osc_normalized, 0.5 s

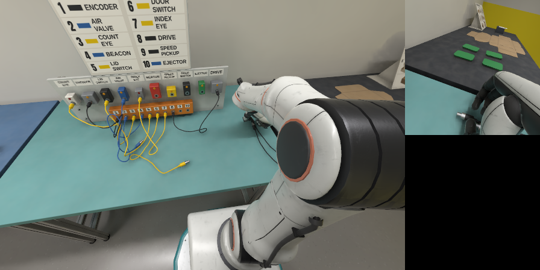R 560 -203 869, 37 1 -93, 0 -100 -2, 10, tips 24 44 155, 25 89 157, 9 62 105, -14 57 94, -31 55 84. Base. Head -8 49. Camera 18 145 1410, 65 -9 -75, -14 -99 0

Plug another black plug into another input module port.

[0.031, -0.010, -0.102, -0.020, -0.004, -0.003, 0.85, 0.000, 0.000, 0.000, 0.000, 0.000, 0.000, 0.000, 0.000, 0.000, 0.000, 0.000, 0.000, 0.000, 0.000, 0.000, 0.000, 0.000, 0.000, 0.000, 0.000]
